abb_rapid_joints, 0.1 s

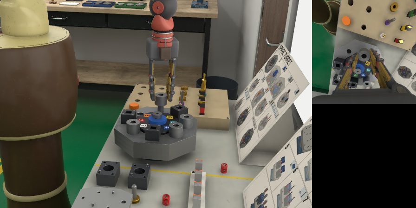R joints 39 19 39 93 0 29 54, 441 -328 101, 0 0 -100, 100 -5 0, 39. Torso joints 388. Base. Camera 119 -1421 572, 25 88 -41, 96 -26 2
MoveAbsJ [38.7,18.6,39.1,93.1,0.2,28.9,53.7], vmax, fine, tool0;
g_MoveTo 38.7;
Set_torso [388.0];
Set_base [0.0,0.0,0.0];

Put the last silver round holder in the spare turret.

MoveAbsJ [38.7,20.0,39.7,92.3,0.1,27.8,53.8], vmax, fine, tool0;
g_MoveTo 28.7;
